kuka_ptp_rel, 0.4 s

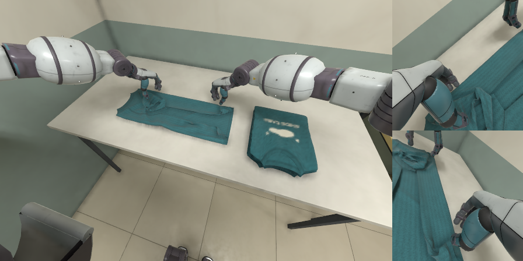R joints 107 19 -107 75 -95 34 -172, 836 91 872, 0 0 -100, 62 78 0, 24, tips 21 36 153, 30 80 154, 5 80 154. L joints 116 68 -117 92 78 -31 20, 765 465 893, 0 0 -100, -98 22 0, 75, tips 21 -10 153, 30 -105 155, 5 -106 154. Torso joints 485. Base. Head 17 53. Camera 183 22 1441, 57 18 -80, 30 -96 0

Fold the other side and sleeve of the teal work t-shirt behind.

R: PTP_REL {A1 0.12, A2 -1.04, A3 -0.90, A4 -1.25, A5 -0.03, A6 2.20, A7 1.92}
R: GRIP(24.1)
L: PTP_REL {A1 -0.23, A2 -1.06, A3 -1.35, A4 -1.50, A5 5.39, A6 0.20, A7 -6.95}
L: GRIP(75.4)
